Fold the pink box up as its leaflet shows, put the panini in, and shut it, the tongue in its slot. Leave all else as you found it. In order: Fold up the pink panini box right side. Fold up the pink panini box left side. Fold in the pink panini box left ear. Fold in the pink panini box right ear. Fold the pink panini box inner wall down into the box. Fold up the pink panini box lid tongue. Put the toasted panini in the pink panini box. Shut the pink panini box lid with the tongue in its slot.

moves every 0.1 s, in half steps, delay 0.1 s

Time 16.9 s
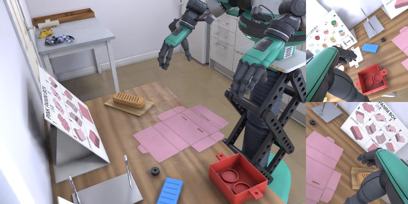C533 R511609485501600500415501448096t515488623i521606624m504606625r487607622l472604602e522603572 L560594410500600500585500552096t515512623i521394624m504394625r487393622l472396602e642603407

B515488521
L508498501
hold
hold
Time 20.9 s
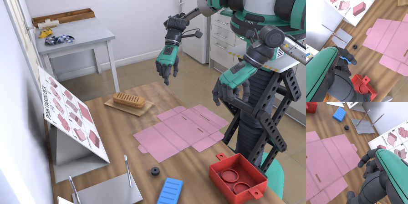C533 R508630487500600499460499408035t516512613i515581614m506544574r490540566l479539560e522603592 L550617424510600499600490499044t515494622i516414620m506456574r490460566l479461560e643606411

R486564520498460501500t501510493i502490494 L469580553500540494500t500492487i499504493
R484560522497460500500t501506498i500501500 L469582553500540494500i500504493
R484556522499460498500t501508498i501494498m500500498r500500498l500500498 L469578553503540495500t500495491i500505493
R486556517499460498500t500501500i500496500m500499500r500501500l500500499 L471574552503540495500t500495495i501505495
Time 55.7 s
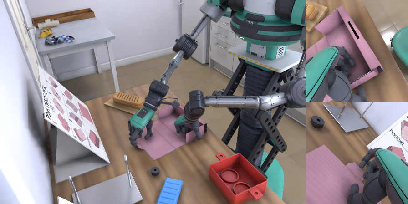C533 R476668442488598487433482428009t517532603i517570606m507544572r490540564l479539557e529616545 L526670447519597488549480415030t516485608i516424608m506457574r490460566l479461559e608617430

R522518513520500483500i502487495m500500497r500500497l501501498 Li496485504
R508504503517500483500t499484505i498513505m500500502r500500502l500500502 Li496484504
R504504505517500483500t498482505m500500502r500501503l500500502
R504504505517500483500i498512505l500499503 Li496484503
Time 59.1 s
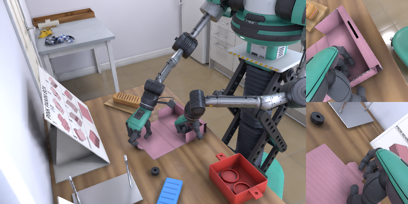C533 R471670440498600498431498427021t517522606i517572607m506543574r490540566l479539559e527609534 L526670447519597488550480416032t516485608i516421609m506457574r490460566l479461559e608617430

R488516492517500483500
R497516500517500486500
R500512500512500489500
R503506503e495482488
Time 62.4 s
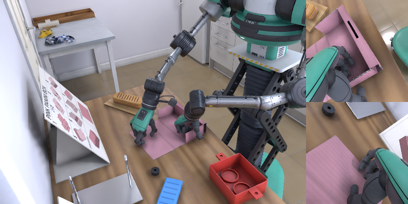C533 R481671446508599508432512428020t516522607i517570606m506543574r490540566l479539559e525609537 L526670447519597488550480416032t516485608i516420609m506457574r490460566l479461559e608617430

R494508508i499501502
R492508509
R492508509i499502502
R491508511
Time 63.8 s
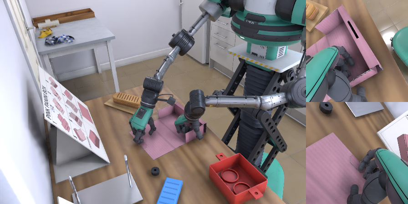C533 R479670448508599508432511428020t516522607i517571607m506543574r490540566l479539559e524608539 L526670447519597488550480416032t516485608i516421609m506457574r490460566l479461559e608617430

R478494508494500508500i499504502
R462490512491500508500
R449494518
R449506521i500499499
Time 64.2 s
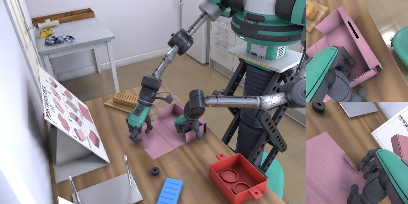C533 R471669451504600504432506427022t516522607i516575609m506543574r490540566l479539559e523608542 L526670447519597488550480416032t516485608i516421609m506457574r490460566l479461559e608617430

R465520517502500499500i500497498
R484522512
R494516505502500499500i500498499
R498510504i500499500
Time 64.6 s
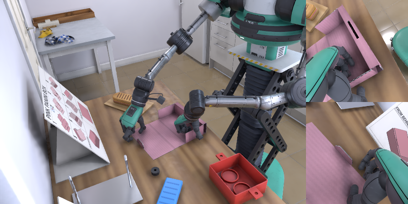C533 R468672453504600505432506427021t516522607i517572607m506543574r490540566l479539559e522607542 L526670447519597488550480416032t516485608i516421609m506457574r490460566l479461559e608617430

R504508505
R509508508
R511506509503500497500
R511504509506500495500
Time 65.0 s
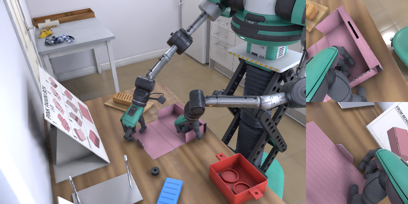C533 R470672454505600505432507427021t516522607i517572607m506543574r490540566l479539559e522608544 L526670447519597488550480416032t516485608i516421609m506457574r490460566l479461559e608617430

R509502508508500493500i500500501 Li497485503
R508500506509500492500i500498501
R507496505511500491500
R505490503511500488500i501494500
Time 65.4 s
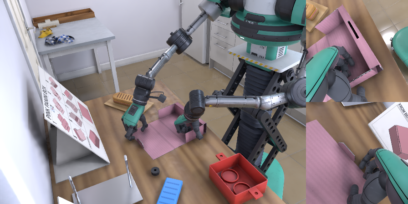C533 R471671455509599510432514428023t516522607i516577609m506543574r490540566l479539559e522607542 L526670447519597488549480415032t516485608i516421609m506457574r490460566l479461559e608617430

R504482502512500487500i501493499
R507474502511500491500i501491498 Li496484503
R511468504508498493500i502490497
R518462505i502489496
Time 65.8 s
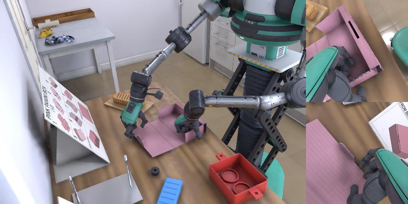C533 R472665456515597517433522429022t516522607i516573609m506543574r490540566l479539559e520604540 L526670447519597488549480415032t516485608i516420609m506457574r490460566l479461559e608617430

R522456510i501495497
R522452516497500503500i499502500
R524452519495500504500i499504501
R530454522492500507500 Li497487503
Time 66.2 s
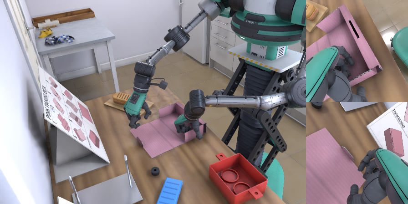C533 R478656459513598515433520429020t516522607i517570607m506543574r490540566l479539559e519606548 L526670447519597488549480415033t516485608i515419609m506457574r490460566l479461559e608617430

R537458524491500508500e493506559
R537466524491500508500
R531476518492500507500
R511484512 Li497488504
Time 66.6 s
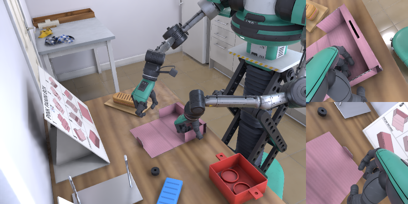C533 R485648464507599508432510428020t516522607i517571607m506543574r490540566l479539559e518607559 L526670447519597488550480415033t516485608i515419609m506457574r490460566l479461559e608617430

R479482503497500500500
R444486496
R419498489
R427506489
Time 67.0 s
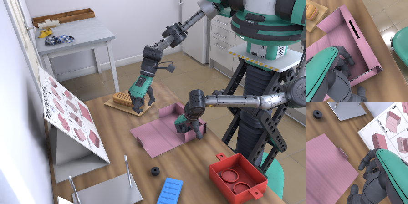C533 R474646463507599507432510428020t516522607i517571607m506543574r490540566l479539559e517605557 L526670447519597488550480415032t516485608i515420609m506457574r490460566l479461559e608617430

R459506493 Li497488504
hold
hold
hold
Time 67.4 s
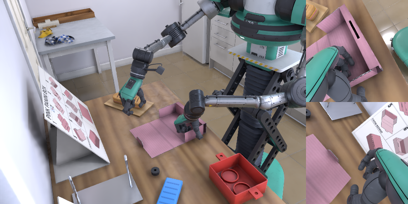C533 R471646463507599507432510428020t516522607i517572607m506543574r490540566l479539559e516604555 L526670447519597488550480415032t516485608i515420609m506457574r490460566l479461559e608617430

R494524490
R489548478500502500500 Li497488504
R487572467
R485580465498504501500
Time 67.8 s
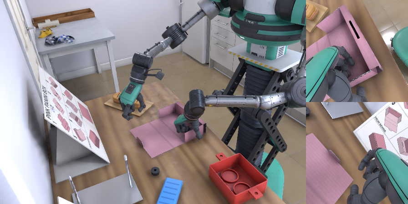C533 R470656458507599507431510428020t516522607i517572607m506543574r490540566l479539559e518605550 L526670447519597488550480415032t516485608i515420609m506457574r490460566l479461559e608617430

R490578474 Li497489503
R497570484
R501554492500502503500
R502542496500504503500
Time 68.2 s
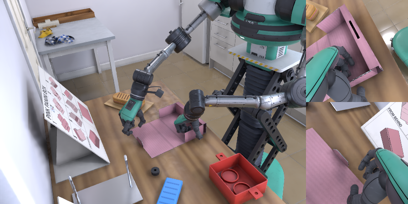C533 R469668455507600507430510429020t516522607i517572607m506543574r490540566l479539559e522607544 L526670447519597488549480415032t516485608i515420609m506457574r490460566l479461559e608617430

R500528497500502500500
R502518499500500497500
R501508502503500497500
R504504505
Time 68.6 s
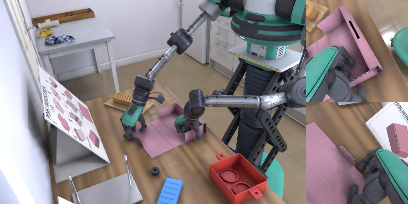C533 R470672455507599508429511430021t516522607i517572607m506543574r490540566l479539559e522608542 L526670447519597488550480415032t516485608i515420609m506457574r490460566l479461559e608617430

R507504505
R508504506500500500500
R510504505i500500501
R510502505i500499501
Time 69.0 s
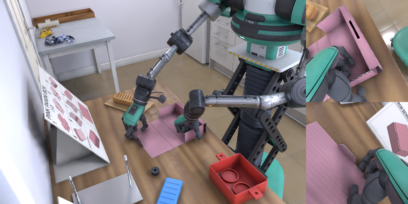C533 R471671456507600507429510430022t516522607i516575608m506543574r490540566l479539559e523609545 L526670447519597488549480415032t516485608i515420609m506457574r490460566l479461559e608617430

R508500506503500495500
R507496505506500492500i501496500
R507494502508500493500i501494499
R507490502509500492500i501492498
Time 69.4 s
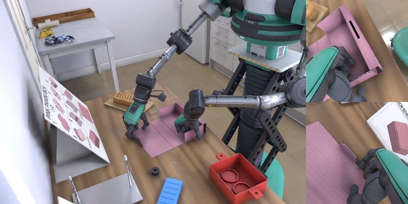C533 R472670457510599511429515431024t516522607i516578610m506543574r490540566l479539559e522608544 L526670447519597488549480415032t516485608i516421609m506457574r490460566l479461559e608617430

R507486502509498489500i502490497
R508484501509498489500i502489496
R510490499i502488496
R509496498i502487496
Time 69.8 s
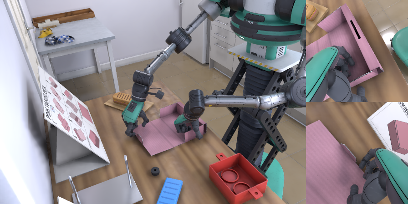C533 R473667458515598515430521432023t516522607i516577609m506543574r490540566l479539559e521606542 L526670447519597488549480415032t516485608i516421609m506457574r490460566l479461559e608617430

Ri502487496
Ri502487496
Ri502487496
Ri502487496
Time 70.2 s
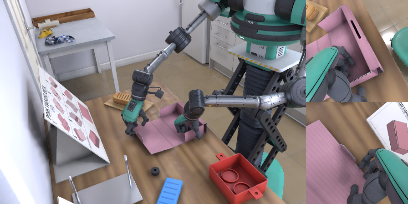C533 R472666458515598515430521432022t516522607i516575608m506543574r490540566l479539559e521606542 L526670447519597488549480415032t516485608i516421609m506457574r490460566l479461559e608617430

R513494502503500497500i502487496
R518480508503504495500i502487496 Li496488504
R526466512502504496500i502487496e488498526
R532460512500502500500
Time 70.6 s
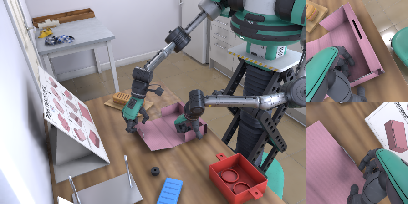C533 R474662459517597515428522434020t516522607i517570606m506543574r490540566l479539559e520605545 L526670447519597488549480415032t516485608i516421609m506457574r490460566l479461559e608617430

R537458515498498501500
R543462518497498503500i501493499
R548468522494498505500i500496500
R548474524494498508500i500499502 Li496488503
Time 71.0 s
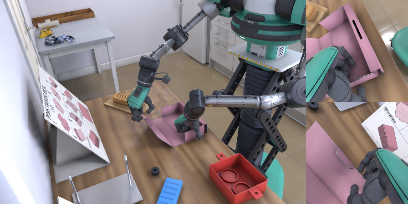C533 R483652463512599511427516433016t516522607i518563605m506543574r490540566l479539559e519607554 L526670447519597488549480415032t516485608i516421609m506457574r490460566l479461559e608617430

R541478523494498508500i499502502
R531482518492500507500i499503502 Li496488503
R505482514495500504500i499504502
R467476511i499504501
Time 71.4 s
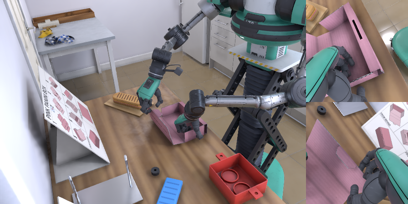C533 R487648467507600507427510432019t516522607i517568608m506543574r490540566l479539559e520609563 L526670447519597488549480415032t516485608i516421609m506457574r490460566l479461559e608617430

R430478502i499504501
R411492495i500503500
R430502492
R465502496
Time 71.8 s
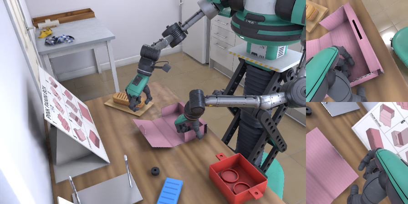C533 R474646467508599507427510432020t516522607i517572608m506543574r490540566l479539559e517605559 L526670447519597488549480415032t516485608i516421609m506457574r490460566l479461559e608617430

hold
hold
hold
Rt500499502i499502503m500500502
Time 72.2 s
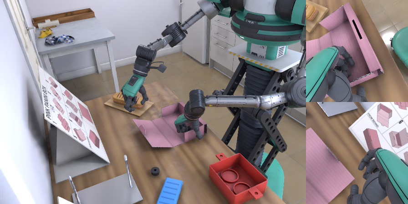C533 R473645467507599507427510432021t516522607i517572608m506543574r490540566l479539559e517605559 L526670447519597488549480415032t516485608i516420609m506457574r490460566l479461559e608617430

Rt501493510i499510512m500501515r500499505l500500502
Rt501481517i501523517m499519539r499505532l501497517
Rt502471514i502528512m498543547r496533552l498514542
Rt499474506i505518505m499553533r498561546l494548545
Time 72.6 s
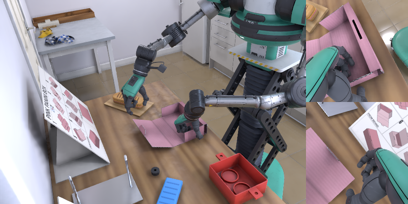C533 R473646467507599507427510432073t518498625i517601625m504571621r490556611l479542592e517605559 L526670447519597488549480415032t516485608i516420609m506457574r490460566l479461559e608617430

Rt497485499i504509499m500539512r500559523l492563524
Rt497494498i503504499m500523500r499531503l495545503 Li496488504
Ri501503499m500512499r500513498l499522494
Rr499506499l500509496
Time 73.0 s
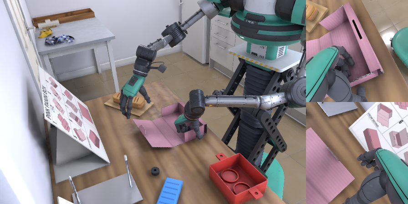C533 R473646467507599507427510432096t515488623i521606624m504603625r488602622l472599605e517605559 L526670447519597488549480415032t516485608i515420609m506457574r490460566l479461559e608617430

Rl500505497
R494502508500496500500t500507502i500496501m500499500r500496500l500499500 L500512497
R488502529500492500500t500512503i500493502m500497500l500498501 L500504500
R479502555502488499500t500505501i500495501m500495500r500496500 L503492500497494500500
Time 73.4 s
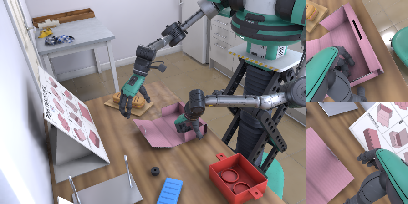C533 R472646469507600507429510431095t515493624i521602625m504604625r488602622l473598605e516605561 L526669447519597488549480415033t516485608i515419610m506457574r490460566l479461559e608617430

R474502576502484499500t500504501i500497501m500499501r500499500 L504478502498486504500
R470498590500484500500t500506501i500496501m500499501r500499500 L511468498502478509500t499503503i496490503
R469498599499484498500t500498500i500500499m500498500e500480585 L518456493505470514500i499501502
R469496601499486498500t500497499i500502499m500501499r500499500l500501499 L524452487506468519500t499503505i501506503
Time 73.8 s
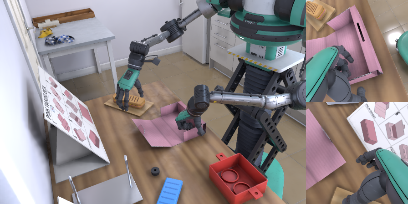C533 R466646486506599508437510423086t515499626i521597626m504602626r488601622l473599605e516603577 L528663447515599492562484423041t515488611i513407615m506457574r490460566l479461559e616619427

R467498606500486500500t500502500i500501500m500500499 L522450489506466519500i502509501
R469502599500486500500t500499499i500501500m500498500r500499500 L522450494507466518500t500503505i502504503
R470508587500484500500t500502500i500496500m500498500 L521450500509468519500i501501503
R479516564502484499500t500506501i500494500m500497500r500499500l499503499 L528458502509468519500t500504506i500497506
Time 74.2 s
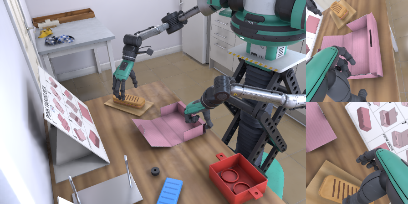C533 R460646506505600508445510417087t515497625i521598626m504600625r488600622l473596606e518598591 L532653446502600499579498439041t515491616i515414618m506457574r490460566l479461559e630621425

R486524539502486499500t500498500i500500499 L541472504507468518500t500503505i500498504
R496522517500490500500i500503500 L553490506507466518500t500503504i500497505
R500512506500494500500t500495499 L559508510509466519500t501502504
L556520512509468519500t499504503i500497502
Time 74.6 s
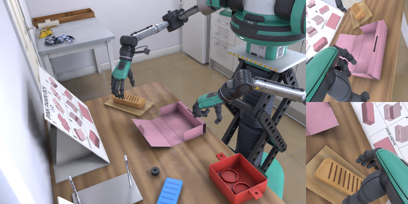C533 R458650512505599509452510413088t515496625i521599626m504599625r488599622l472599605e519598594 L542650448486599504592514463047t515495623i515410625m506457574r490460566l479461559e649622428

L547524515507468518500t500503502i500498501
L540522515507468518500t501504501i500497501
L532520515506468519500t500503500
L522516510505474514500t500503500
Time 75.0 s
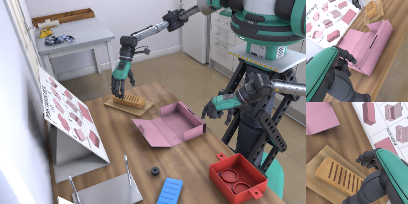C533 R458650512505599509452510413088t515495625i521599626m504599625r488599622l472599605e519598593 L549654451473596504595527485053t515500624i515406626m506457574r490460566l479461559e667622438

L511508506i500499500
L503502503501496502500
hold
hold
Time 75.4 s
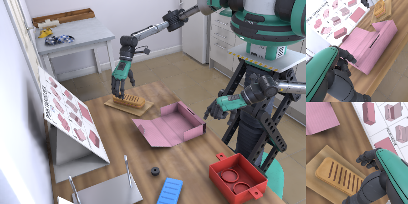C533 R458650511505599509452510413088t515495625i521599626m504599625r488599622l472599605e519598593 L550655451471596504595529489055t515501624i515406626m506457574r490460566l479461559e671622443

hold
hold
R503498500
hold
hold
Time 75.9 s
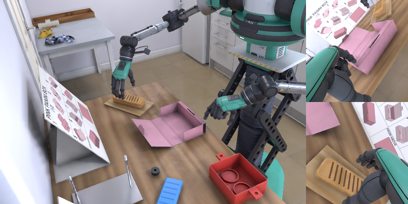C533 R458650511505599509452510413088t515495625i521599626m504599625r488599622l472599605e519598594 L550655451471596504595529489055t515501624i515406626m506457574r490460566l479461559e670622443

hold
R500518500
R500538500t500502500i500498500m500497500r500498500l500498501
R500552500500502500500t500503500i500499500m500498500r500497500
R500552500t500508501i500497500m500497500r500495500l500496502
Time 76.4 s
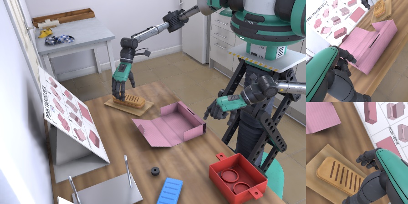C533 R458656511505599509452510413085t515497625i521597626m504597625r488598622l472598606e520600593 L550655451471596504595529489055t515501624i515406626m506457574r490460566l479461559e670622443

R500546500t500503500i500497500m500496501
R501532502t500502500i500496500
R500514500t500501500i500499500m500499500
R500504500t500499500i500499500m500499500
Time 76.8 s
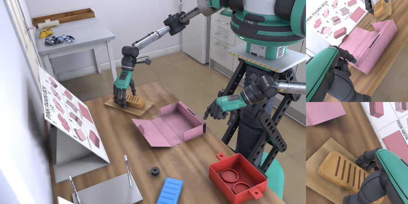C533 R458663512505599509452510413078t515501625i521593626m504593626r488594622l472595607e521602591 L550655451471596504595529489055t515501624i515406626m506457574r490460566l479461559e670622443

R500500500t500502500
Rt500506500i500497500m500498499r500495500l500496502
Rt500502500i500497500m500496500
Rt500505500i500492500m500491500r500491500l500491502
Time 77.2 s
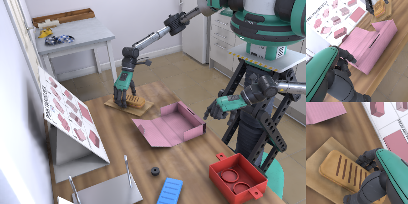C533 R458663511505599509451510413071t515505625i521591626m504591625r488590622l472592608e521602591 L550655451471596504595529489055t515501624i515406626m506457574r490460566l479461559e670622443

Rt500508499i500489499m500488500r500488500l500488501
Ri500489500m500488500r500488500l500488500
Rt500509500i500490500m500494500r500495500l500497499
Rt500498500i500495500m500502500r500495500l500497500
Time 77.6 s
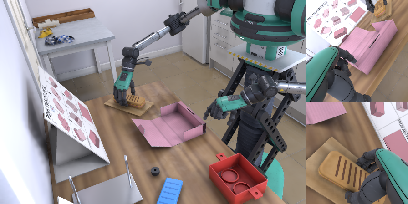C533 R458663511505599509451510413054t515511625i521579626m504579626r488579622l472579609e521602591 L550655451471596504595529489055t515501624i515406626m506457574r490460566l479461559e670622443

Rt500503500i500499500m500499500r500499500
Rt500508499i500498499m500497499
Rt501515498i500496499m500495499r500499500
Rt500514499i500495500
Rt500514499i500492500m500495500l500498500
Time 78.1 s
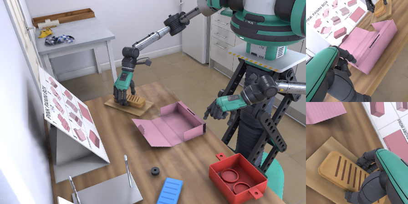C533 R458663512505599509452510413052t516512624i521579625m504579625r488578622l472577609e521602591 L550655451471596504595529489055t515501624i515406626m506457574r490460566l479461559e670622443

Rm500494499
Ri500492499
Rm500495499r500498499l501500500
R500498500
R500486500500506500500
R502470499500514500500
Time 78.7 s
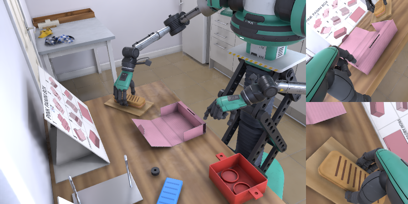C533 R458662511505599509449510415052t516512624i521579625m504579625r488578621l473576609e521602592 L550655451471596504595529489055t515501624i515406626m506457574r490460566l479461559e670622443

R502452499500518500500
R508438493500518500500
R527434476500516500500
R548440458500516500500
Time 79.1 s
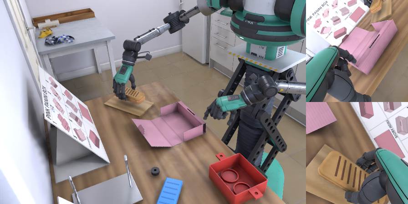C533 R462650508506599508439510421052t516512624i521579625m504579625r488578621l473576609e520599594 L550655451471596504595529489055t515501624i515406626m506457574r490460566l479461559e670622443

R566456442500516500500
R575472434502518499500
R580486430502518499500t499514498r500499500l500501500
R581492429500516500500e497524457
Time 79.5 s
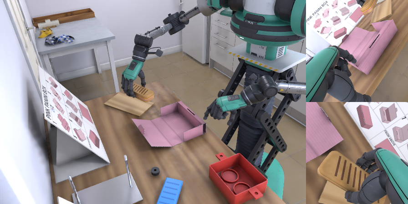C533 R477645495507599508429510430052t515512624i521579625m504579625r488578621l473577609e520602589 L550655451471596504595529489055t515501624i515406626m506457574r490460566l479461559e670622443

R581496429500516500500e498526452
R580496430500516500500e501528443
R581498429500516500500e504532435
R581500429500516500500e509532428
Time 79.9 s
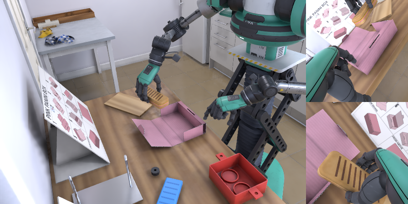C533 R491644483508599507423510438052t515512624i521579625m504579625r488578622l473577609e520608578 L550655451471596504595529489055t515501624i515406626m506457574r490460566l479461559e670622443

R581504429500516500500e514532424
R578502432500518500500e515526423
R572506440500518500500
R562510449500516500500
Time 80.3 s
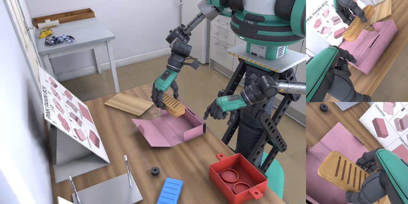C533 R507645469508600505415510448052t515512624i521579625m504579625r488578622l473577609e523614563 L550655451471596504595529489055t515501624i515406626m506457574r490460566l479461559e670622443

R542520466500516500500
R521524482500516500500
R508518493
hold
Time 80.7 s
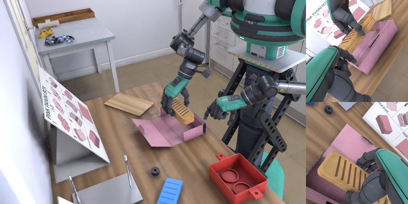C533 R513650464509599505410510457052t515512624i521579625m504579625r488578622l473577609e527617556 L550655451471596504595529489055t515501624i515406626m506457574r490460566l479461559e670622443

hold
hold
R498518501
R497538503500498500500
R497554503
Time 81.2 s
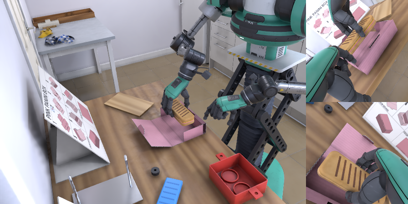C533 R513652464509600505411510456052t515512624i521579625m504579625r488578622l473577609e528618557 L550655451471596504595529489055t515501624i515406626m506457574r490460566l479461559e670622443

R498556501
R500548500
R500536500
R501524502
